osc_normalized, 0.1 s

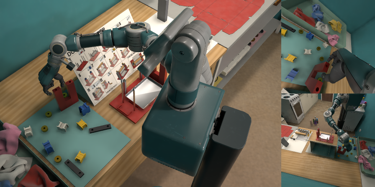R 639 -139 162, -6 -12 -99, 44 89 -13, 31, tips 15 15 124, 15 78 125, 6 44 74, -10 40 66, -21 39 59. Base. Camera -39 460 1220, 25 -55 -80, -91 -41 0

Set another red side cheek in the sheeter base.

[0.000, -0.002, -0.022, 0.000, 0.000, 0.000, 0.35, 0.000, 0.000, 0.000, 0.000, 0.000, 0.000, 0.000, 0.000, 0.000, 0.000, 0.000, 0.000, 0.000, 0.000, 0.000, 0.000, 0.000, 0.000]
